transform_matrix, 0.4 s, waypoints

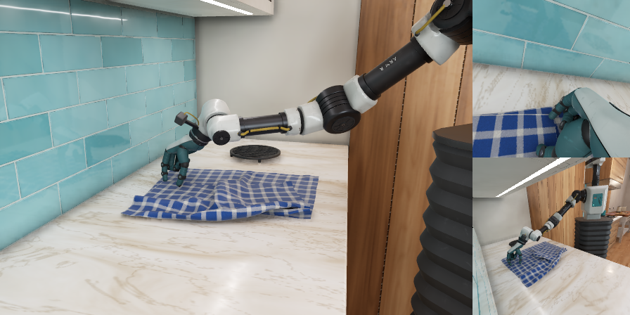R 468 -672 16, 28 9 -96, 31 -95 0, 27, tips 15 18 125, 15 76 126, 6 44 74, -10 40 66, -22 39 60. Camera 825 321 376, -47 -84 -27, -87 49 0
matrix: 0.908 0.311 0.280 0.468 0.298 -0.950 0.090 -0.672 0.294 0.002 -0.956 0.016; gripper: 0.027; thumb: 0.015 0.018 0.125; index: 0.015 0.076 0.126; middle: 0.006 0.044 0.074; ring: -0.010 0.040 0.066; little: -0.022 0.039 0.060

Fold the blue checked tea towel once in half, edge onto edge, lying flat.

matrix: 0.911 0.311 0.272 0.468 0.297 -0.950 0.094 -0.671 0.288 -0.005 -0.958 0.015; gripper: 0.022; thumb: 0.016 0.024 0.124; index: 0.015 0.071 0.125; little: -0.021 0.039 0.060
